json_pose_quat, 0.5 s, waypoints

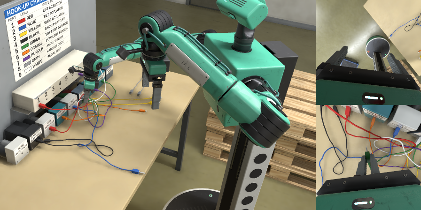R 643 -338 966, 19 -1 -98, -10 -100 -1, 11. L 505 319 1403, 0 0 -100, 0 -100 0, 110. Base. Camera 753 1182 1968, -25 -79 -56, -96 25 8
{"right": {"position": [0.643, -0.338, 0.966], "rotation": [0.000, -0.994, 0.048, -0.095], "gripper": 0.011}, "left": {"position": [0.505, 0.319, 1.403], "rotation": [0.001, 1.000, 0.000, -0.001], "gripper": 0.110}, "base": [0.000, 0.000, 0.000]}

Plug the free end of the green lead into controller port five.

{"right": {"position": [0.650, -0.420, 0.991], "rotation": [-0.019, -0.961, 0.259, -0.093], "gripper": 0.000}, "left": {"position": [0.505, 0.318, 1.404]}}
